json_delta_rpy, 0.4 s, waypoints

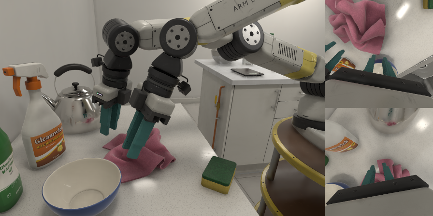R 842 -100 985, 18 -15 -97, -57 -82 2, 27. L 783 48 1004, 40 6 -91, -26 96 -5, 26. Camera 791 474 1278, -17 -91 -38, -98 17 3

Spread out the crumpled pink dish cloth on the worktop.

{"right": {"position": {"x": 4.7, "y": -1.4, "z": -46.1}, "rotation": {"roll": -0.7, "pitch": 0.9, "yaw": 0.2}}, "left": {"position": {"x": 0.2, "y": 0.0, "z": -0.1}}}
